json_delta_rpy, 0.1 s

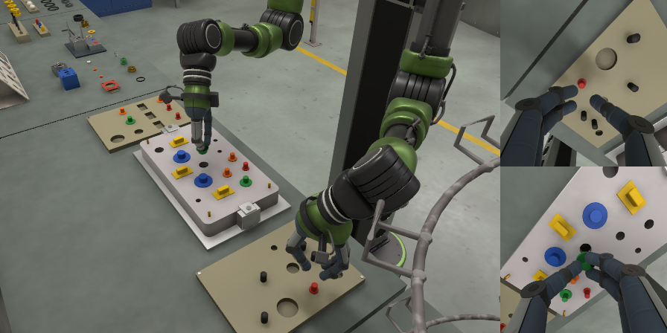R 513 -21 110, 0 0 -100, -63 -77 0, 2, tips 0 -10 146, 12 10 147, -12 9 147. L 501 379 73, 0 0 -100, 65 -76 0, 16, tips 0 17 146, 12 -16 147, -12 -16 147. Base. Camera 849 680 668, -43 -64 -64, -83 56 0

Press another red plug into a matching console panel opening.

{"right": {"position": {"x": -0.2, "y": -1.0, "z": -6.6}, "grip": 0.00}, "left": {"position": {"x": 0.4, "y": -0.1, "z": -7.8}}}
